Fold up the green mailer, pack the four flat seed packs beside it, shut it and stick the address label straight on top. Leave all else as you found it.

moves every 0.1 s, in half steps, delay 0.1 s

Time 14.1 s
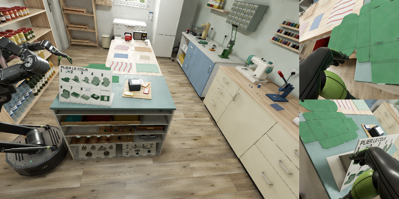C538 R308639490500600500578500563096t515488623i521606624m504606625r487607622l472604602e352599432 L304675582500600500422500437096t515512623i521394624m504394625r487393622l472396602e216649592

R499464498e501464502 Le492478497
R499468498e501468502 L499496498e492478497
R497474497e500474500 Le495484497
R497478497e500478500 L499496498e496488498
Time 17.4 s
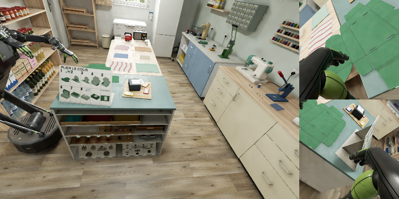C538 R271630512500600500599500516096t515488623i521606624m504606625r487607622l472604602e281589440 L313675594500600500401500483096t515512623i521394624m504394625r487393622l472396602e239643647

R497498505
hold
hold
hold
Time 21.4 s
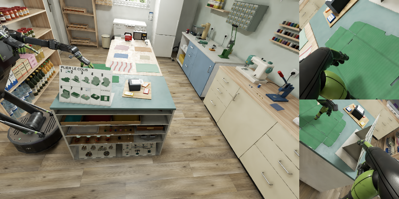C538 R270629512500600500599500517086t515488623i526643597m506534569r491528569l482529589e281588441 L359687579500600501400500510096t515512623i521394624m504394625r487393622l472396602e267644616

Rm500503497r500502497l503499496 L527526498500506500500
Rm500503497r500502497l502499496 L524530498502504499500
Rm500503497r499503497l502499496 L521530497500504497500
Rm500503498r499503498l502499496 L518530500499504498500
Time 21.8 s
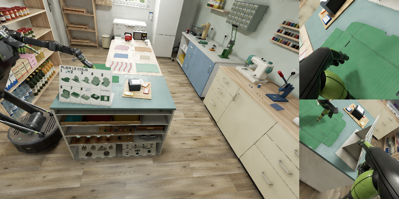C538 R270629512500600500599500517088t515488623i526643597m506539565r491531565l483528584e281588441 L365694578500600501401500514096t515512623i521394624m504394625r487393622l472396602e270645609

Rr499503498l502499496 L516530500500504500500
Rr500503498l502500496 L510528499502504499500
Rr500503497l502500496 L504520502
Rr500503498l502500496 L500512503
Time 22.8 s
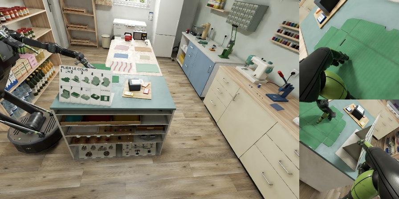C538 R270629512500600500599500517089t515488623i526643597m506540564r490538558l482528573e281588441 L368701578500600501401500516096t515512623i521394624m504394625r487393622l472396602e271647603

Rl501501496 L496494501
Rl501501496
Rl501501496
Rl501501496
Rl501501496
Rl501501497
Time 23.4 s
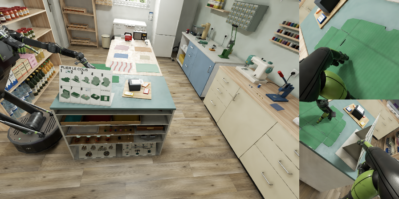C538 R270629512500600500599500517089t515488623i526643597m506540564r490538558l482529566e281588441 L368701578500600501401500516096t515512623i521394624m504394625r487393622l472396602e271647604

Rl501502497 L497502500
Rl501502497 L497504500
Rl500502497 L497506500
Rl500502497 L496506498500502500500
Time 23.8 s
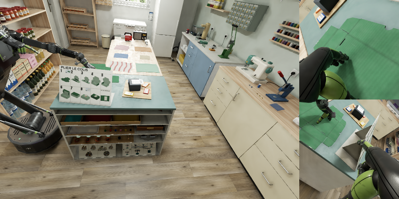C538 R270629512500600500599500517089t515488623i526643597m506540564r490538559l481531563e281588441 L368702578500600501401500516096t515512623i521394624m504394625r487393622l472396602e271647603

Rl500502497 L496508498
Rl500502497 L497506500
Rl500502497
Rl500502497
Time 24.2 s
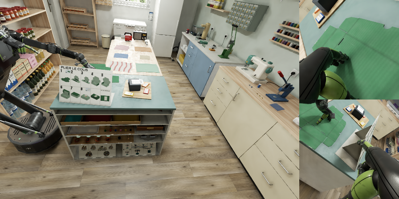C538 R270629512500600500599500517089t515488623i526643597m506540564r490538559l480534558e281588441 L368703578501600501402501517096t515512623i521394624m504394625r487393622l472396602e271648603

Rl500502497
Rl500502498 Lm500499500
Rl500502498 L496502501
Rl500502498 L496504501
L496506501
hold
L496506501
Lm500498501
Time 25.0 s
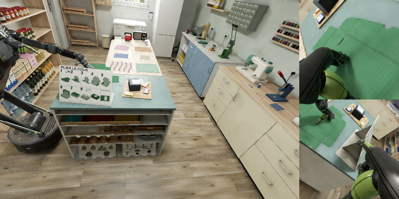C538 R270629512500600500599500517089t515488623i526643597m506540564r490538559l479537554e281588441 L368703578502600501402502517096t515512623i521394624m504395625r487393622l472396602e271648603

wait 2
L490506501m500497500
L483506501500502503500
L476506502
L470506502500504503500
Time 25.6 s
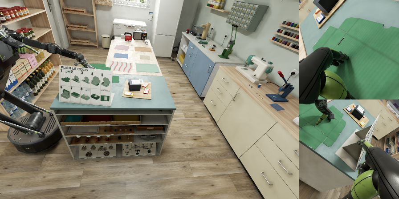C538 R271629512499600500599500517089t515488623i526643597m506540564r490538559l479537554e281588441 L367704578502600501402502518096t515512623i521394624m503390625r487393622l472396602e269650606

L467504502500506503500m501504501
L466504503500506503500m501505501
L466504503500506503500m501506501
L469504503500508503500m501507501
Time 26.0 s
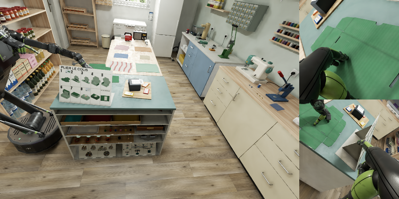C538 R270629512500600500599500517089t515488623i526643597m506540564r490538559l479537554e281588441 L361704578502600500402502522096t515512623i521394624m504389625r487393622l472396602e265652613

L474504504500506503500
L481504503501504504500m500506501e495496512
L487504503t500501500m500506501
Lm500507501
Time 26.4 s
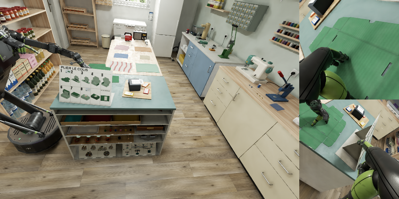C538 R270629512499600500599500517089t515488623i526643597m506540564r490538559l479537554e281588441 L357703579501600500403501526096t515512623i521394624m504391625r487393622l472396602e264652617

hold
Lm500507502
Lm500501501
Lt500503499i500496498m500499500
Lt500511495i500486493m500494496r500495498l500498499
Lt500517489i500481488m500486491r500489494l499493495
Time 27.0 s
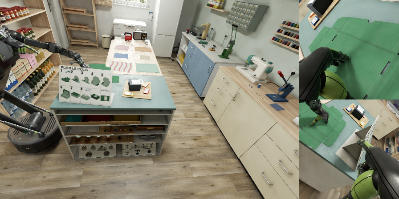C538 R270629512500600500599500517089t515488623i526643597m506540564r490538559l479537554e281588441 L356703579501600500403501526096t515513623i521394624m504392625r487393622l472396602e263652617

Lt501519486i500481486m500483489r500481487l498485488
Lt500513489i500487488m500485488l498484485
Lt500507494r500492493l499489489
Lt498502497m500495495r500494494
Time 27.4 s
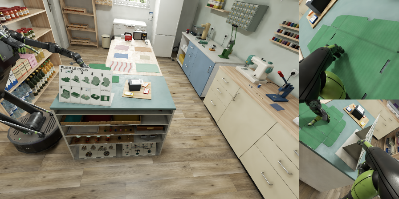C538 R271629512499600500599501517089t515488623i526643597m506540564r490538559l479537554e281588441 L356704579500600501403500526096t515535608i521372609m504373611r487374609l470381590e264652617

Ll500497496
Lt500500499
L504498499
L510498497l499497496
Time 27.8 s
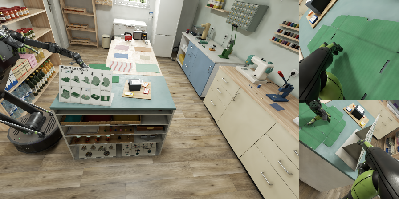C538 R270629512500600500599500517089t515488623i526643597m506540564r490538559l479537554e281588441 L356704579500600501403500526096t514536606i521370607m504370608r487370604l471380589e264652616

L517496496499498498500
L520498496499496498500
L523498496500496500500l499497496
L523498496500496500500
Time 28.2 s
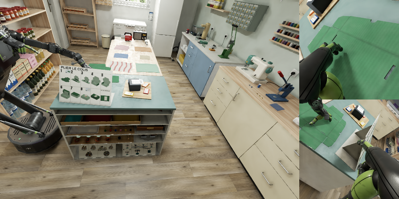C538 R270629512500600500599500517089t515488623i526643597m506540564r490538559l479537554e281588441 L361705578500600500403500524096t515536606i521370607m504370608r487370604l471379589e267651611

L521498497500496497500l499497496
L520500496500496497500l499497496
L520502496500494500500
L519504497500494500500l499497496
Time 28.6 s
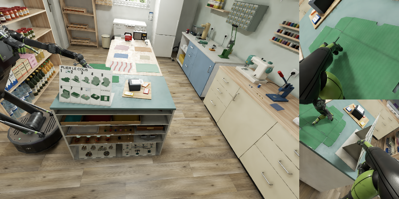C538 R270629512500600500599500517089t515488623i526643597m506540564r490538559l479537554e281588441 L365705578501600500402501521096t515536606i521370607m504370608r487370604l471379588e269650606

L514506498l499497496
L509504498502496499500
Ll499497496
hold
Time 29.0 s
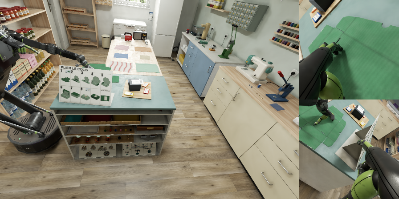C538 R271629512500600500599500517089t515488623i526643597m506540564r490538559l479537554e281588441 L369707577500600500402500517096t515536606i521370607m504370608r487370604l470378587e272648598

hold
L497502500
L497506500
L497508500
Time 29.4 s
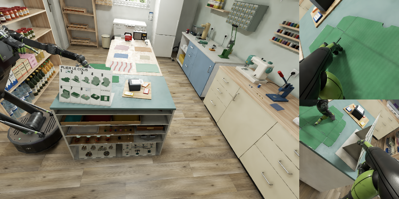C538 R270629512500600500599500517089t515488623i526643597m506540564r490538559l479537554e281588441 L369707577500600501402500517096t515536606i521370607m504370608r487370604l470377586e272648598

L497508500
L494508500
Lm500500501
hold
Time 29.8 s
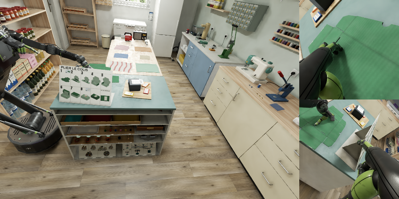C538 R270629512500600500599500517089t515488623i526643597m506540564r490538559l479537554e281588441 L370708577501600500401501517096t515537606i521370607m504369607r487370604l470377586e272648597

hold
L490506501t501500501m500501502
L486506502500502503500
L480506501
L476506502498502501500m501503502
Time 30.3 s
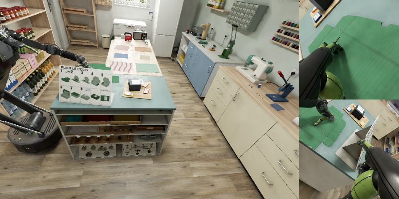C538 R271629512499600500599501517089t515488623i526643597m506540564r490538559l479537554e281588441 L369708577501600500402501518096t515537606i521370607m503367607r487370604l470377586e271649600

L473506502500504500500m501504502
L473506502501504502500m501505502
L477506504t500499500
L483506501498502501500m501505502
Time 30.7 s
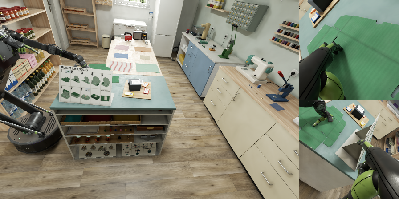C538 R270629512500600500599500517089t515488623i526643597m506540564r490538559l479537554e281588441 L365708577501600500402501520096t515537606i521370607m504368608r487370604l470377586e268652606

L488506502
hold
hold
L493494501m500504503
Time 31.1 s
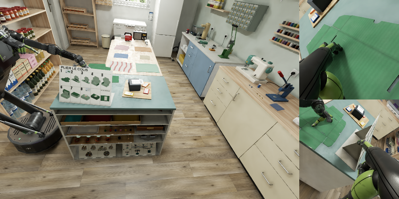C538 R270629512500600500599500517089t515488623i526643597m506540564r490538559l479537554e281588441 L364708577501600500402502521096t515536606i521370607m504369607r487370604l470377586e268652607

L494482502m500505503
L497482503
Lm500498499
hold
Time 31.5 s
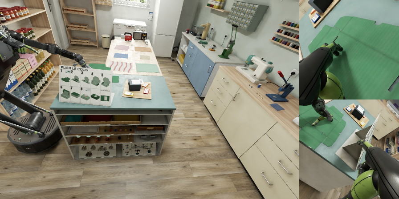C538 R270629512499600500599500517089t515488623i526643597m506540564r490538559l479537554e281588441 L363706577501600500402501521096t515536606i521370607m504373610r487370604l470377586e268651608

Lm500497498
L496496501t500496504i500507506m500506505r500506505l502506507
L485484505500496494500t500488510i500513510m500512510r500512510l502512511
L469470510499492490500t500489509i500513510m500512509r500511509l501512511
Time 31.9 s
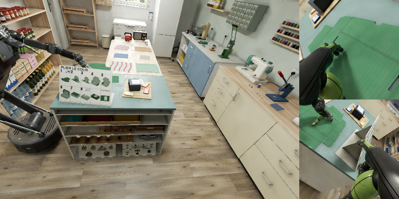C538 R271629512499600500599500517089t515488623i526643597m506540564r490538559l479537554e281588441 L362704577502600500402502520096t515531611i521377613m504376614r487375610l472384593e267652611

L453458519498486486500t500491507i500513509m500512509r500511508l500512509e460504573
L441454527496482480500t500495504i500512508m500512508r500511508l500513508
L434464533495486475500t500496503i500513507m500512506r500511507l500511506
L432474540497490471500t500496502i500514504m500513503r500513504l500511505
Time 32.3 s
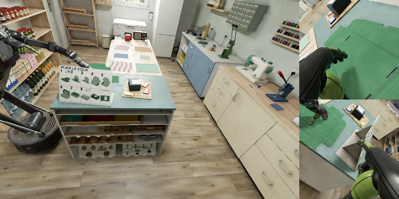C538 R270629512500600500599500517089t515488623i526643597m506540564r490538559l479537554e281588441 L351696583518598499402518508096t515521619i521392623m504392625r487390620l473403606e255654628

L433480542500490469500t500494503i500512502m500513501r500514501l500510503
L431484543500492469500t500490504i500509500m500512500r500512500
L429488543498492467500t500488504i500506498m500511499r500512500
L430490544498492467500t500488503i500508499m500511500r500512500
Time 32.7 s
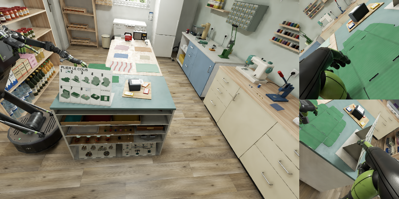C538 R270629512499600500599500517089t515488623i526643597m506540564r490538559l479537554e281588441 L337692592541591500409541502088t515511623i521408626m504408625r487407622l473416611e235660641

L431492546498492467500i500504500m500505500r500505500
L437496546501492467500t500486500i500505500m500504500r500504500
L444498545501492467500t500488500e412514517
L451502544500492466500t500493500i501500500m499500500
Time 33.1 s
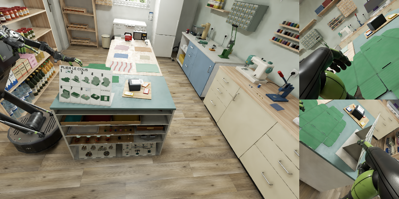C538 R270629512499600500599500517089t515488623i526643597m506540564r490538559l479537554e281588441 L324690602563578503422563496065t515495625i521414625m505415625r488414622l473416611e214664647

L457506542500492466500t500494500i500506500m500503500
L460512542503492466500t500498500i500501500m499500500
L464518544505492466500t500491500i500505500m500502500e436530481
L464528544505492466500t500500499i500498500m500499500
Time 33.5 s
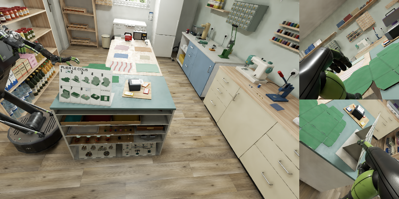C538 R270629512499600500599500517089t515488623i526643597m506540564r490538559l479537554e281589441 L316691612580559508441581494058t515490625i521417625m504416625r488415622l473416611e198669645

L467534541504492468500t500501500
L469538534504492468500
L474538528505492466500
L480536520504494468500
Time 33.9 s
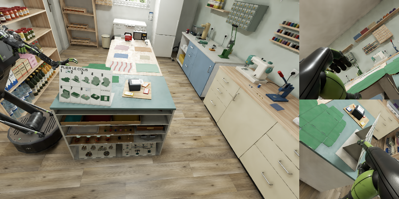C538 R270629512499600500599500517089t515488623i526643597m506540564r490538559l479537554e282589441 L310698620592537514463593494060t515491624i521416625m504416625r488415622l473416611e191676639

L499530514504496473500
L519526510503498479500
L536518509502498487500
L543510508
